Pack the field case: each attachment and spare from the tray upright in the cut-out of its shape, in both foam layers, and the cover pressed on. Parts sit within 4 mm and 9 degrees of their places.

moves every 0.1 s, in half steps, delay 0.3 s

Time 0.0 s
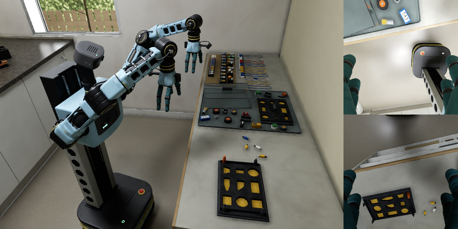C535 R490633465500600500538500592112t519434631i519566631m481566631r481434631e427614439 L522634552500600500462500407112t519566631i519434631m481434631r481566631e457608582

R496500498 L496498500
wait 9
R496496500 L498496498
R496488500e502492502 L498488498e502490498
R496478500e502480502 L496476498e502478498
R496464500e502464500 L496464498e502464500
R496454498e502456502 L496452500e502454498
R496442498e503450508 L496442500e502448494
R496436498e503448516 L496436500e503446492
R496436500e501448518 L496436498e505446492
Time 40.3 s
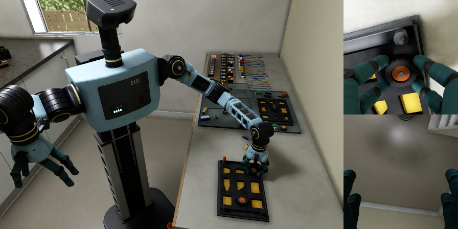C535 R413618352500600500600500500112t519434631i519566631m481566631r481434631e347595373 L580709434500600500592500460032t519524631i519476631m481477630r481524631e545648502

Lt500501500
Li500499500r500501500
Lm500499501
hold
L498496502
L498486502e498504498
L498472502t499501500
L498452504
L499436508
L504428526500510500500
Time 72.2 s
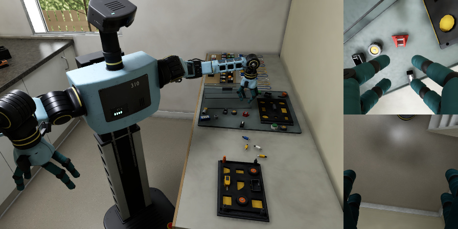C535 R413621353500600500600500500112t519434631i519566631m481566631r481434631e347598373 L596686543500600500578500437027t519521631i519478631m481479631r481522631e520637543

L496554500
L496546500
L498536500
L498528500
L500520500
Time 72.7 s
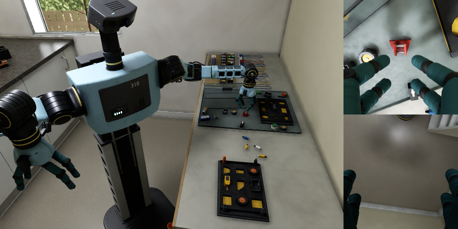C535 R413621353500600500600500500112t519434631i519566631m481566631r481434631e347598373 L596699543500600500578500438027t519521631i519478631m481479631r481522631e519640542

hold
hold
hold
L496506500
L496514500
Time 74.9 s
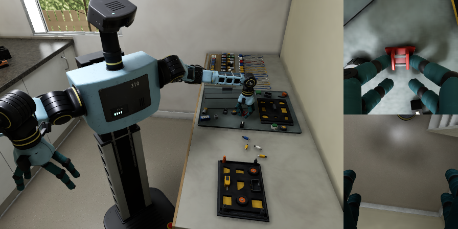C535 R413621353500600500600500500112t519434631i519566631m481566631r481434631e347598373 L595711543500600500578500438020t519517631i519481631m481483631r481519631e520643540

Lt500491497i500513496m500509496r500492497
Lt500486495i500519493m500516493r500485494
Lt500486495i500521492m500516493r500484493
L498496500t500487495
L498486500i500521491e496504500
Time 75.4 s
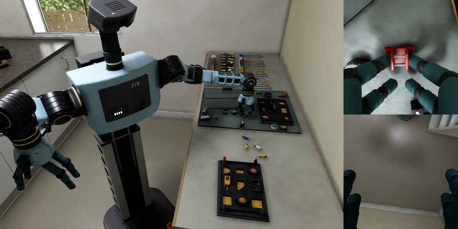C535 R413621353500600500600500500112t519434631i519566631m481566631r481434631e347598373 L595711543500600500578500438018t519515631i519482631m481490629r481512630e520643540

L498470500i500521492m500508496
L500450500r500492496
L498434498
L493422484500492500500
L486420465500482500500
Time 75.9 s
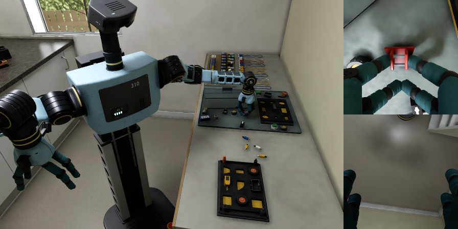C535 R413621353500600500600500500112t519434631i519566631m481566631r481434631e347598373 L595708543500600500578500438016t519514631i519482631m481496627r481507628e520643540

L480440445500470500500
L472468434500462502500i500520492m500507496r500493496
L471490424498456502500
L469498420498454502500
L469500418498454500500e489534481
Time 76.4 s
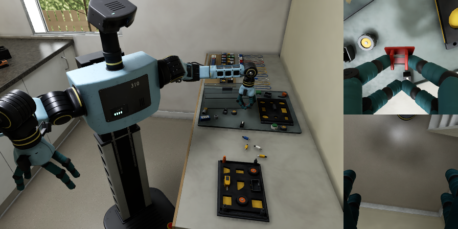C535 R413621353500600500600500500112t519434631i519566631m481566631r481434631e347598373 L593693537501600501585500448016t519514631i519482631m481496627r481507628e517641542

L467500418500456500500i500521491m500508496r500491496
L467500418500456500500
L467500418498456502500e497518488
L469500420498454502500e500508494
L469500422498454502500
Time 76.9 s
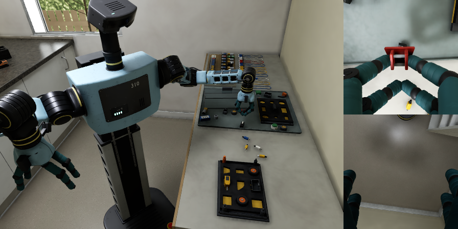C535 R413621353500600500600500500112t519434631i519566631m481566631r481434631e347598373 L586692519501600501598500479016t519514631i519482631m481496627r481507627e514647540

L467500422498454500500e508500499
L467500420498454500500e512498499
L465502420498456500500e518488501
L467502418498456502500e522494493
L467502418498456502500e525496490
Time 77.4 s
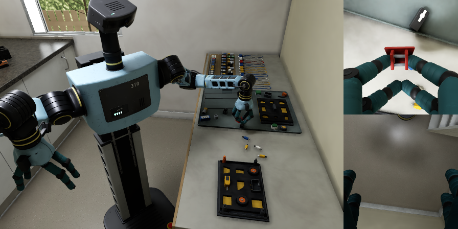C535 R413621352500600500600500500112t519434631i519566631m481566631r481434631e347598373 L580692502501600501599499513016t519514631i519482631m481496627r481507628e513650538

L469500418498454502500e533494490
L469498420498454500500e537490488
L467498418498456500500e543484489
L467498418498456500500
L467500416498456502500
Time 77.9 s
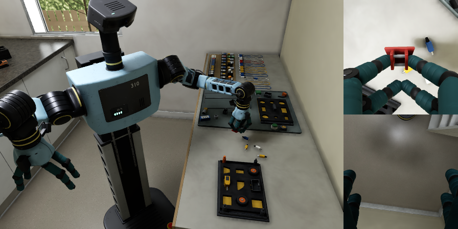C535 R413621352500600500600500500112t519434631i519566631m481566631r481434631e347598373 L573693484500600501589499546016t519514631i519482631m481496627r481507628e518648537

L469498416498454502500e546502465
L469498418498454500500e554488465
L469498420498454500500
L469498422498456500500
L469500422498456500500
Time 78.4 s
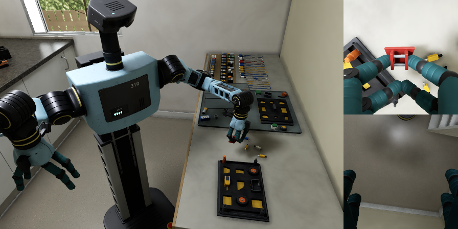C535 R413621352500600500600500500112t519434631i519566631m481566631r481434631e347598373 L566693465500600501568499573016t519514631i519482631m481496627r481507628e528647532

L471500424498456500500
L471502426498456500500
L473506430496460502500
L478520442498468502500
L483536457498476500500
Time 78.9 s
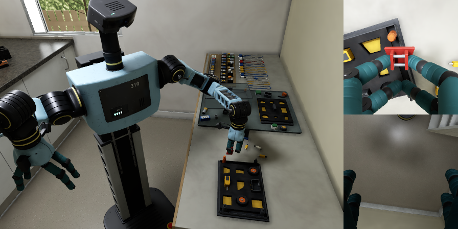C535 R413621352500600500600500500112t519434631i519566631m481566631r481434631e347598373 L560693448500600502540498592016t519514631i519482631m481496627r481507628e538648521

L490544475498486500500
L495546490
L498536498
L500526500
L500514502
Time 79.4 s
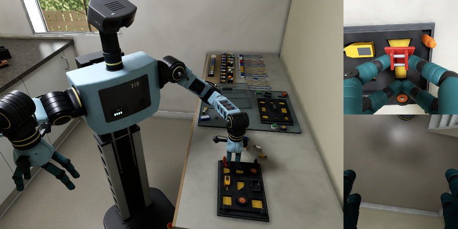C535 R413621352500600500600500500112t519434631i519566631m481566631r481434631e347598373 L556699438500600501521499598016t519514631i519482631m481496627r481507628e538655511

hold
hold
hold
L498504502500498500500
L498508504
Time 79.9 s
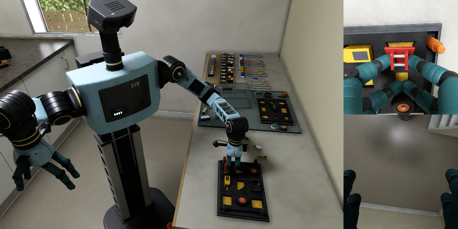C535 R413621352500600500600500500112t519434631i519566631m481566631r481434631e347598373 L556704437500600500521500598016t519514631i519482631m481496627r481507628e537656511

L498512504498496498500
L498514506
L498514504
L498514504
L498512504
L500510504
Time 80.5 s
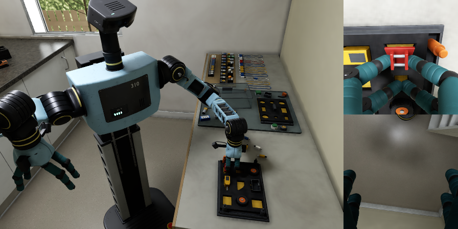C535 R413621352500600500600500500112t519434631i519566631m481566631r481434631e347598373 L556706438501600500519500598016t519514631i519482631m481496627r481507628e536656512

L500508504
L500506502
L500504502t500488496i500522490
hold
hold
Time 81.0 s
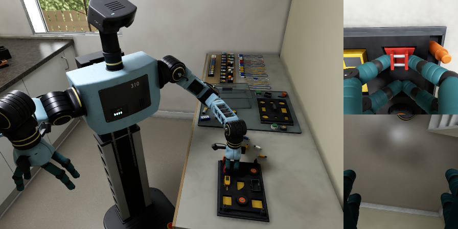C535 R413621352500600500600500500112t519434631i519566631m481566631r481434631e347598373 L556709438501600500519500598016t519514631i519482631m481496627r481507628e535657512

hold
Lt500494498i500511496m500504498r500496498
Lt500499500i500499500m500501500r500501500
Lt500502500i500497500m500498500r500502500
Lt500504500i500496500m500496500r500504500
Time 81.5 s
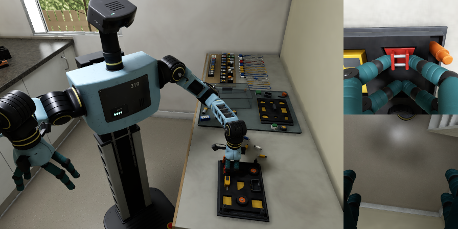C535 R413621352500600500600500500112t519434631i519566631m481566631r481434631e347598373 L556709438501600500519500598016t519515631i519483631m481496627r481507628e535657512

Lt500506499i500495500m500489501r500507501
Lt500506500i500495500m500488503r500509502
Lt500503500i500499500m500488503r500509503
Li500501500r500507502
Lm500494502
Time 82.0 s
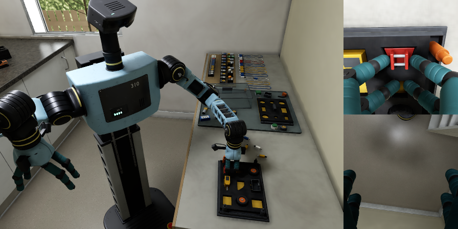C535 R413621352500600500600500500112t519434631i519566631m481566631r481434631e347598373 L556709438501600500519500598026t519520631i519477631m481490628r481513628e535657512

Li500502500r500503501
hold
hold
L498486502
L498472502
L498452500
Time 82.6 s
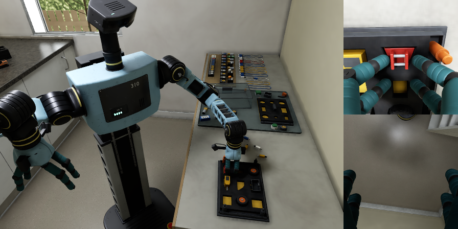C535 R413621352500600500600500500112t519434631i519566631m481566631r481434631e347598373 L556709438501600500519500598028t519522631i519478631m481479631r481521631e535657512

L498438504500502500500
L501430522500510500500
L503432546500520500500
L507452571500532500500
L508474585502540500500
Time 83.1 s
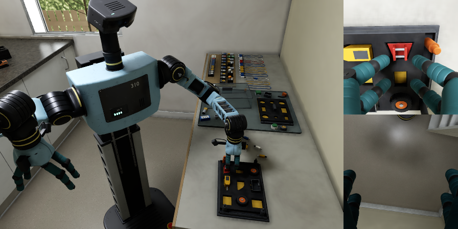C535 R413621352500600500600500500112t519434631i519566631m481566631r481434631e347598373 L556700438501600499519501598028t519522631i519478631m481478631r481522631e536655512

L508492593502544500500
L508498597502544500500
L510500597502544500500
L510498597502544500500
L512500597504544500500
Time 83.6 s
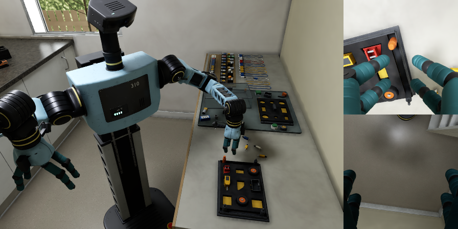C535 R413621352500600500600500500112t519434631i519566631m481566631r481434631e347598373 L557693454501600499544501590028t519522631i519478631m481478631r481522631e535646526

L510500597504544500500
L512500597502544498500
L512500595502546498500e428494535
L512500595502546498500e428502525
L510498595502544500500e429510515
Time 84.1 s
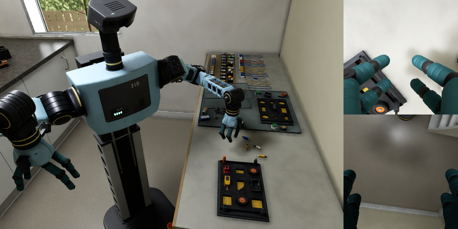C535 R413621352500600500600500500112t519434631i519566631m481566631r481434631e347598373 L559692475500600499571501571028t519522631i519478631m481478631r481522631e521642540

L512500597502544500500e435508512
L512500595502544500500e439510506
L510502595502544498500e446508504
L508502595502544498500e450508501
L506504595504544498500e454506499
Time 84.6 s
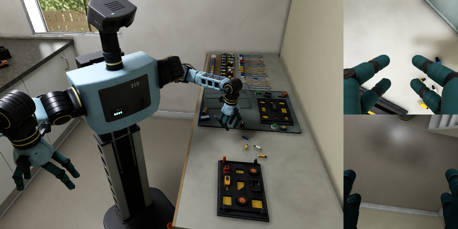C535 R413621352500600500600500500112t519434631i519566631m481566631r481434631e347598373 L562692495500600498590501543028t519522631i519478631m481478631r481522631e506642545

L506502595502544500500e462506496
L506502593502544500500e468506496
L508500593502544500500e476508496
L510500593502544500500e482506497
L510500595502544500500
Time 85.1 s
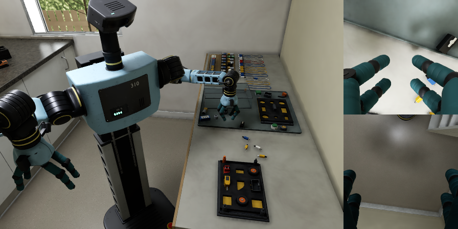C535 R413621352500600500600500500112t519434631i519566631m481566631r481434631e347598373 L564692515500600499599500511028t519522631i519478631m481478631r481522631e495644545

L510502595502544500500e492500499
L508506595502544498500
L508506589502542498500e498502500
L507510583502538498500e502506496
L506526563502530500500
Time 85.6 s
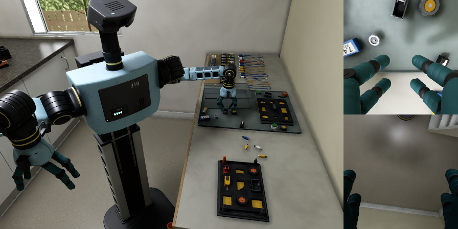C535 R413621353500600500600500500112t519434631i519566631m481566631r481434631e347598373 L566692533499600499598500481028t519522631i519478631m481478631r481522631e491644545

L505542544502522500500
L502552524
L501550512e501516490
L500538504
L500528502
